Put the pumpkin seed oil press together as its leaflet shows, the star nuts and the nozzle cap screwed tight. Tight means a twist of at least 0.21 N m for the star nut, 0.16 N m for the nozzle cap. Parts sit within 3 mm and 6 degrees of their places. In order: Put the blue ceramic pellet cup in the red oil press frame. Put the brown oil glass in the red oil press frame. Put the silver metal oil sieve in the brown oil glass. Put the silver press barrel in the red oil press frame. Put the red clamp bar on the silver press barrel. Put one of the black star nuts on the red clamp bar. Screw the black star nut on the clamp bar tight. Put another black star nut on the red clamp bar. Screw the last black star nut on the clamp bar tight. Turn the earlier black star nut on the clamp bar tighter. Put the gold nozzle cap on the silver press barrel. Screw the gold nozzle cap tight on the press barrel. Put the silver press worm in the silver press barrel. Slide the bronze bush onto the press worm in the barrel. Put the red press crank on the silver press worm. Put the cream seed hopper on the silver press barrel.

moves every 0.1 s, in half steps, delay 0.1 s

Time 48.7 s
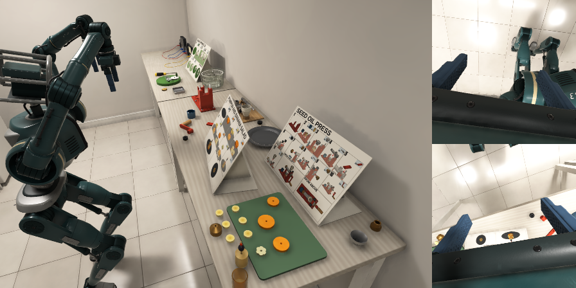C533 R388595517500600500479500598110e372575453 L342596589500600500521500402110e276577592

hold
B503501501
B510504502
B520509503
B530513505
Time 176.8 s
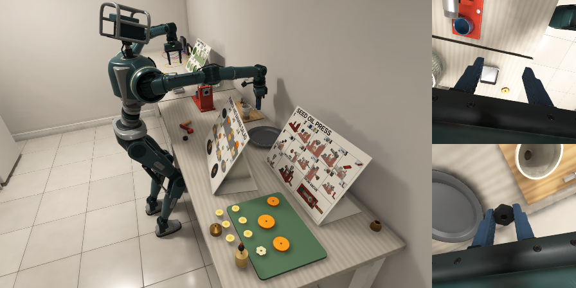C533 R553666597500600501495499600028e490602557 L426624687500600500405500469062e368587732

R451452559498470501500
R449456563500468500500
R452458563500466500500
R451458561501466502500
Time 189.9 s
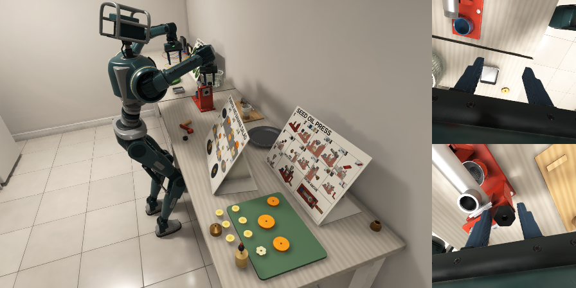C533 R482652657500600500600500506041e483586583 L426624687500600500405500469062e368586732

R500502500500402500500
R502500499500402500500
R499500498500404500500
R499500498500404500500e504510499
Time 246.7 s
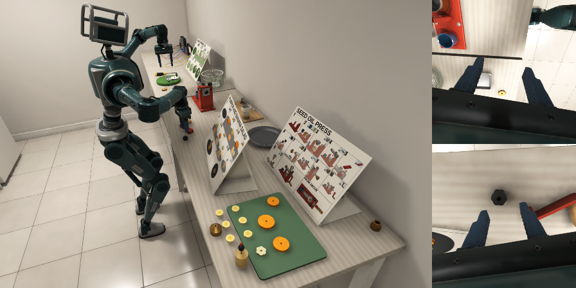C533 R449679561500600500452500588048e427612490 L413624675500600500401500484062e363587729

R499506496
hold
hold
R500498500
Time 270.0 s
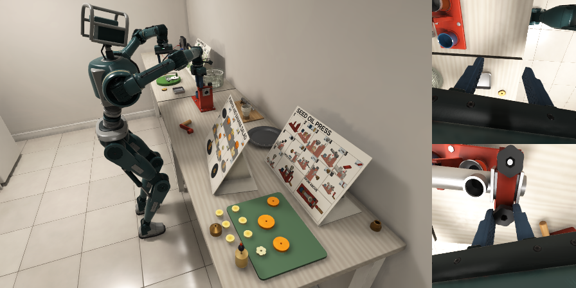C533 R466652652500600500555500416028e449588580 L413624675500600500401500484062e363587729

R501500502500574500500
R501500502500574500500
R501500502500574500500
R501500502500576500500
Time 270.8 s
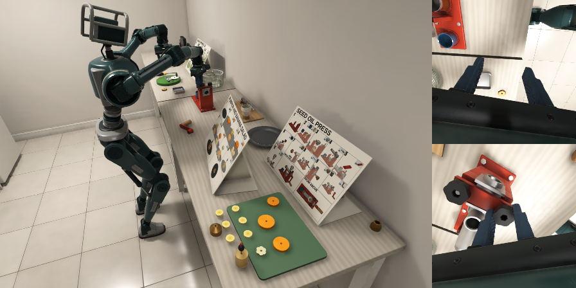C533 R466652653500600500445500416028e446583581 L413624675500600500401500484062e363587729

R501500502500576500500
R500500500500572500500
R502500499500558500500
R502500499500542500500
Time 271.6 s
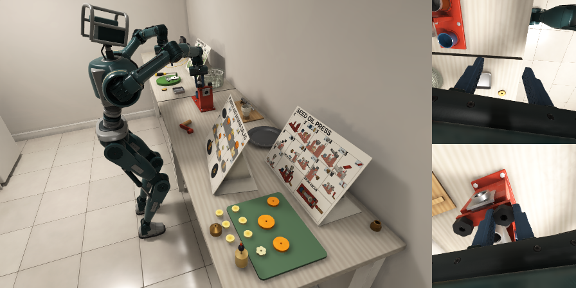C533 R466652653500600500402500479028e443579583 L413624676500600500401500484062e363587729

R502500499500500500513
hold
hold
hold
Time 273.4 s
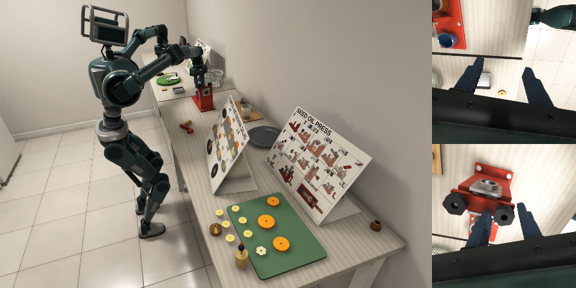C533 R466652653500600500438500422041e446582581 L413624676500600500401500484062e363587729

R500502500500402500500
R500500500500402500500
R500498500502404499500e505506496
R500500500502404499500
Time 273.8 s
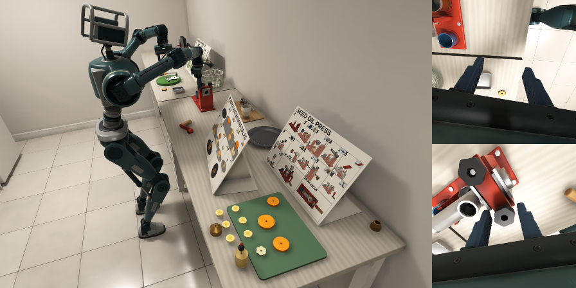C533 R466652652500600500508500400041e448586580 L413624676500600500401500484062e363587729

R498500501500402500500
R500502500500404500500
R500500500500404500500
R500500500500402500500
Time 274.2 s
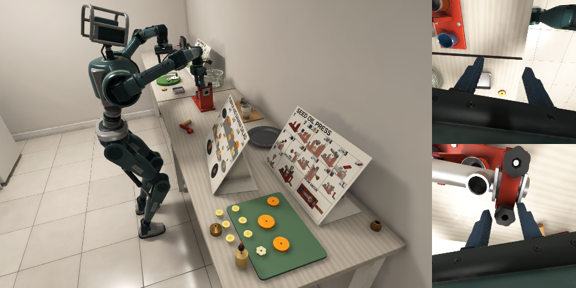C533 R466652652500600500573500432041e449589579 L413624676500600500401500484062e363587729

R500500500500404500500
R500500500500404500500
R500500500500404500500
R500500500500404500500
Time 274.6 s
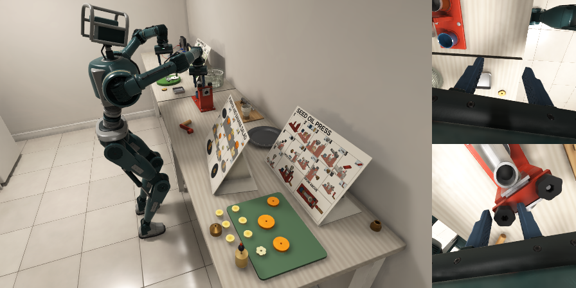C533 R466652652500600500600500500041e450592579 L413624676500600500401500484062e363587729

R500500500500402500500e503504500
R500500500500402500500
R500500500500404500500
R500500500500404500500
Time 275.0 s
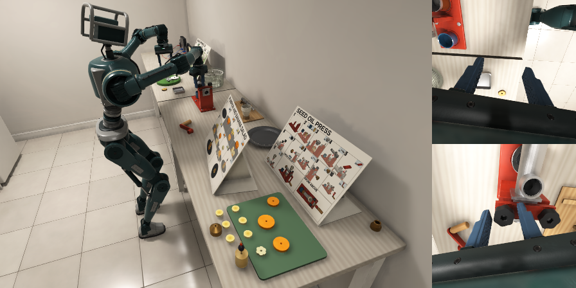C533 R466652652500600500579500561041e451594579 L413624675500600500401500484062e363586729

R500500500500404500500
R500500500500402500500
R500500500500402500500
R500500500500402500500
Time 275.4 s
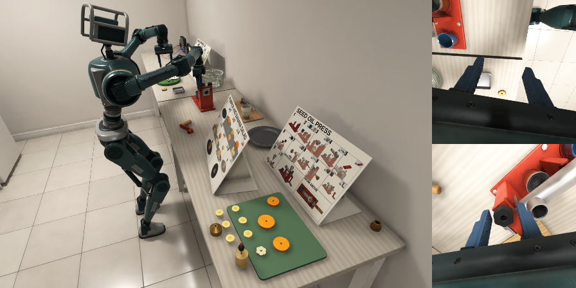C533 R466652652500600500517500599041e452596578 L413624675500600500401500484062e363586729

R503500500500406500500
R500500500500424500500
R500502500500444500500
R500502500500470500500
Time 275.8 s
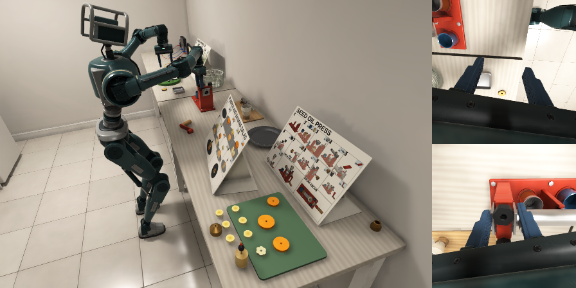C533 R467652652500600500448500585041e452598578 L413624676500600500401500484062e363586729

R500500500
hold
hold
R500500500500500500495
hold
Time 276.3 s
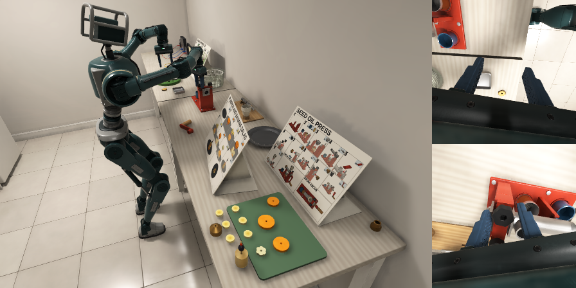C533 R467652652500600500433500574041e452599578 L413624676500600500401500484062e363586729

R500500500500500500495
R500500500500502500495
hold
R500500500500500500495
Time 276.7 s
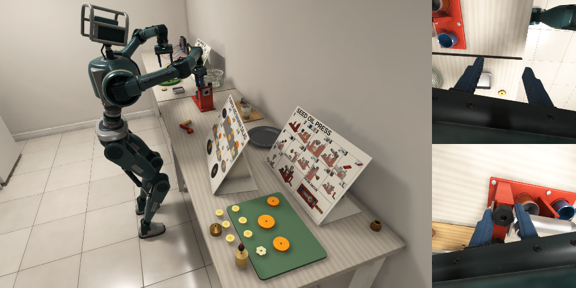C533 R467652652500600500433500574031e452599578 L413624676500600500401500484062e363586729

R500500500500500500495
hold
R500500500500500500495
R500500500500500500495
R500500500500500500504
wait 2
R498500501500516500500
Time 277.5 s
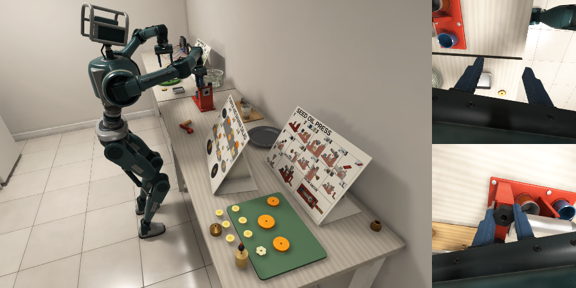C533 R467652652500600500433500574028e452599578 L413624675500600500401500484062e363586729

R498500501500534500500
R498500501500552500500e497488502
R498500501500568500500
R498498501500576500500
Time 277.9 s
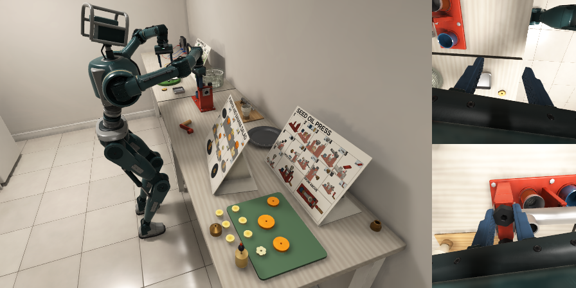C533 R467652652500600500459500591028e452598578 L413624675500600500401500484062e363587729

R498498501500576500500
R498498501500574500500
R498498501500574500500
R498498501500576500500
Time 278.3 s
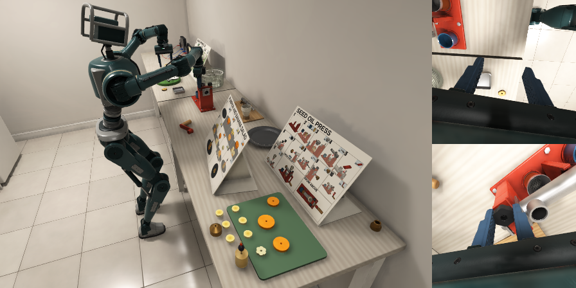C533 R467652652500600500516500599028e452596578 L413624675500600500401500484062e363587729

R498500501500576500500
R498500501500574500500
R498500501500574500500
R498500501500576500500
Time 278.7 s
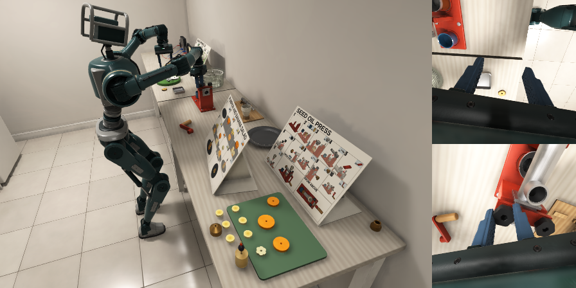C533 R466652652500600500567500574028e451595578 L413624675500600500401500484062e363587729

R500500503500576500500e495486504
R500500503500576500500
R500500503500576500500
R500500503500574500500
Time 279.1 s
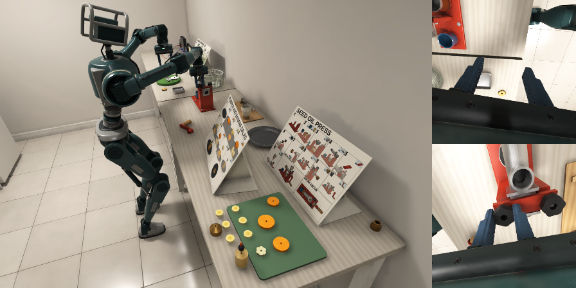C533 R466652652500600500597500524028e451593579 L413624675500600500401500484062e363586729

R500500503500574500500
R500500503500576500500
R498500501500576500500
R498500501500576500500
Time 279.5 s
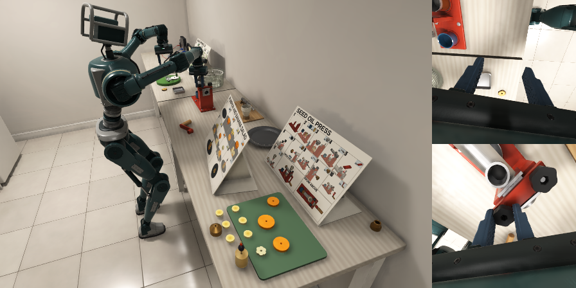C533 R466653652500600500594500467028e450591579 L413624675500600500401500484062e363586729

R498500501500576500500e492486503
R498500501500574500500
R498500501500574500500
R498500501500576500500
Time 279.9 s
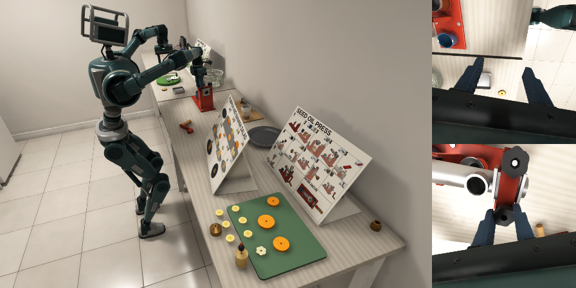C533 R466653652500600500561500421028e449589580 L413624676500600500401500484062e363587729

R500500503500576500500
R500500503500576500500
R500500503500576500500
R500500503500574500500
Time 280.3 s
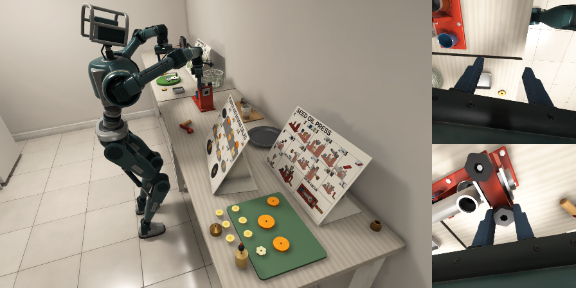C533 R466653652500600500507500400028e448587580 L413624675500600500401500484062e363587729

R500500503500574500500
R500500503500576500500e491482504
R500500503500576500500
R500498503500576500500
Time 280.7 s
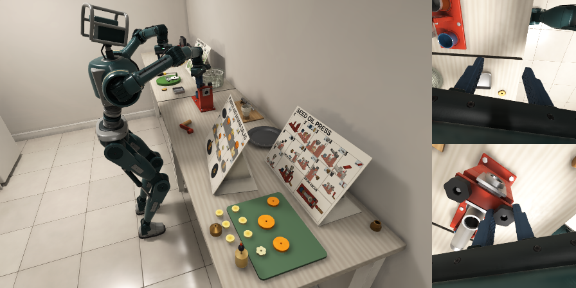C533 R466653653500600500451500413028e446584581 L413624675500600500401500484062e363587729

R500498503500574500500
R500498503500574500500
R500498503500572500500
R500498503500558500500
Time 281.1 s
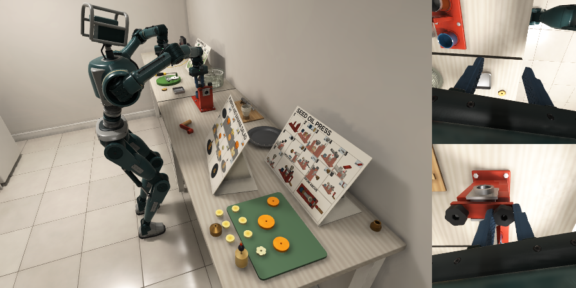C533 R466653653500600500415500448028e445581582 L413624675500600500401500484062e363586729

R498500501500542500500
R498500501500524500500
hold
hold
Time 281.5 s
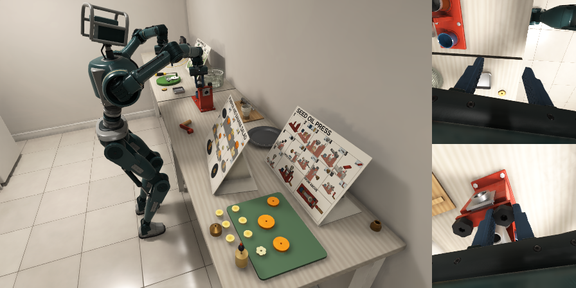C533 R466653653500600500402500479028e444579583 L413624675500600500401500484062e363586729

R498500501500498500514
R498500501500498500513
hold
hold
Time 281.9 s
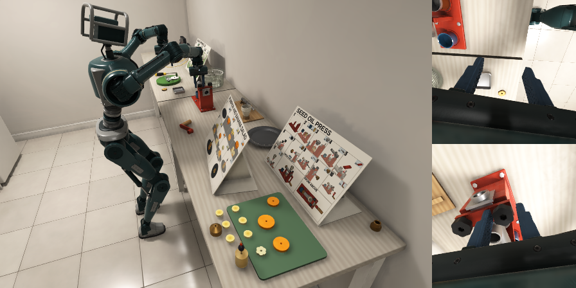C533 R466653653500600500402500479041e444579583 L413624676500600500401500484062e363586729

hold
hold
R500500500500480500500
R503500500500456500500
R502500499500430500500
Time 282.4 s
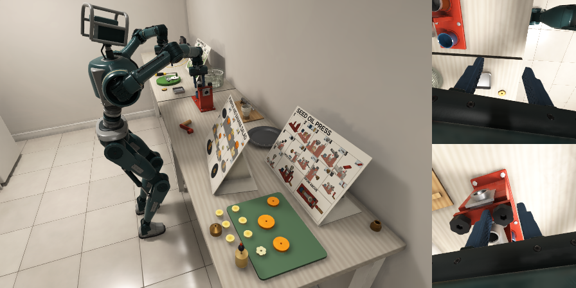C533 R466653653500600500405500468041e444580583 L413624676500600500401500484062e363586729

R502500499500412500500
R500498500500404500500
R498498501500402500500
R498500501500404500500
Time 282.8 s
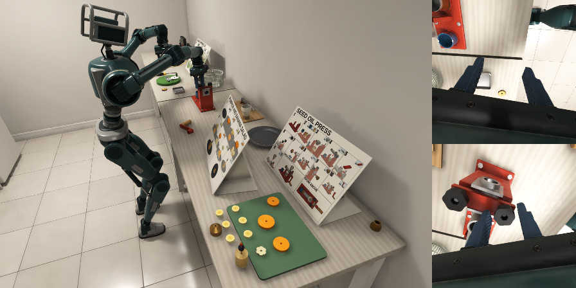C533 R466652653500600500446500416041e446583581 L413624675500600500401500484062e363586729

R500502500500404500500
R502500499502404499500e505508494
R499500498500404500500
R497498500500402500500
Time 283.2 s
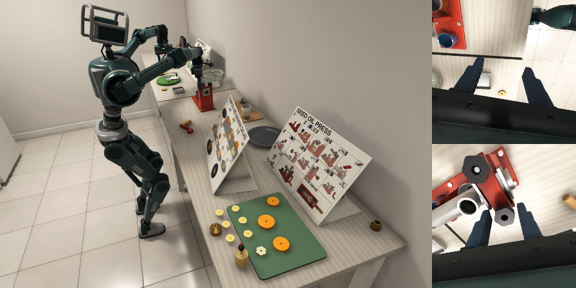C533 R466652652500600500517500401041e448586580 L413624676500600500401500484062e363587729

R500500500500404500500
R500500500500402500500
R500500500500402500500
R500500500500404500500
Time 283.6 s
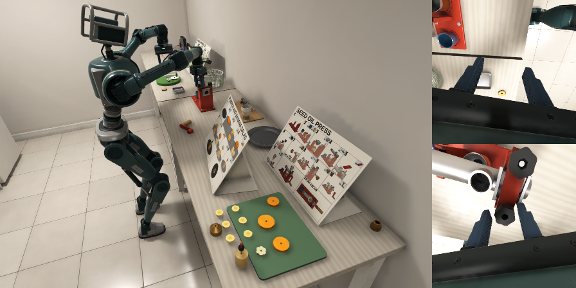C533 R465652652500600500580500440041e449589579 L413624676500600500401500484062e363587729

R500500500500404500500
R503500500500402500500
R500500500500404500500
R500500500500404500500e502506499
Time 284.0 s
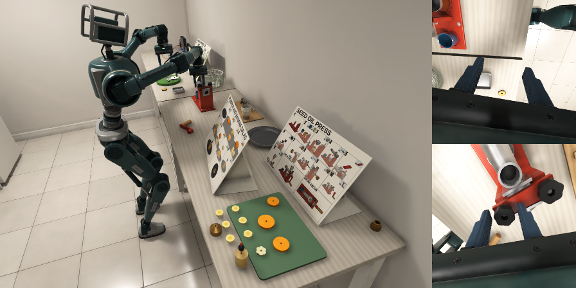C533 R466652652500600500600500501041e450592579 L413624675500600500401500484062e363587729

R500500500500402500500
R500498500500404500500
R500500500500404500500
R500500500500402500500
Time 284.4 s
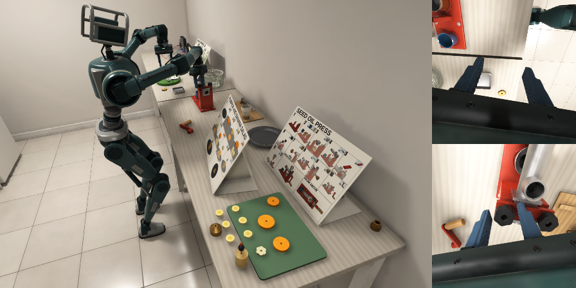C533 R466652652500600500566500575041e451594579 L413624676500600500401500484062e363587729

R500500500500404500500
R500500500500404500500
R500502500500402500500
R500502500500404500500
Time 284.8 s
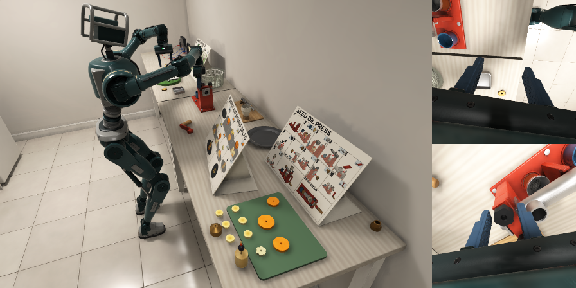C533 R466652652500600500498500600041e452597578 L413624676500600500401500484062e363587729

R500500500500406500500e500500500
R500500500500424500500
R500500500499446498500
R500500500500470500500
